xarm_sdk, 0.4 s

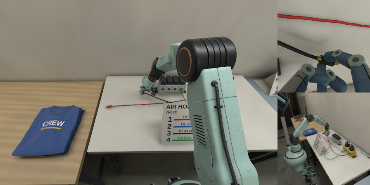R 584 39 64, 17 29 -94, 47 82 34, 19, tips 0 28 102, 12 2 142, -12 2 142. Base. Camera 49 193 670, 66 -15 -74, -22 -98 0
arm.set_servo_cartesian([583.8, 39.1, 63.8, 160.2, 0.2, 150.0])
arm.set_gripper_position(112)
arm.move_thumb(0.0, 27.8, 101.5)
arm.move_index(12.1, 1.7, 141.6)
arm.move_middle(-12.0, 1.6, 141.6)
base.move(0.0, 0.0, 0.0)

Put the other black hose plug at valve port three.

arm.set_servo_cartesian([580.5, -2.9, 119.3, 158.4, 0.2, 143.7])
arm.set_gripper_position(24)
arm.move_thumb(0.0, 27.7, 101.6)
arm.move_index(-4.7, -0.1, 132.4)
arm.move_middle(4.9, -0.6, 132.5)
base.move(0.1, 0.0, 0.0)
